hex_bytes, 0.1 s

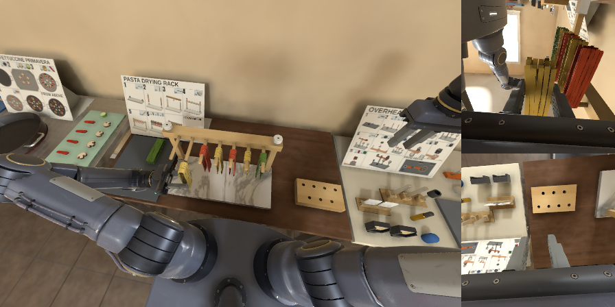R 459 360 276, 0 100 0, -99 0 16, 30. L -165 573 267, 97 -20 -11, 11 -1 99, 37. Base. Camera 732, 0 83 56, 100 0 0

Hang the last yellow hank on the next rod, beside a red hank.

800800800800800800BAB808829803800800800B42800800800
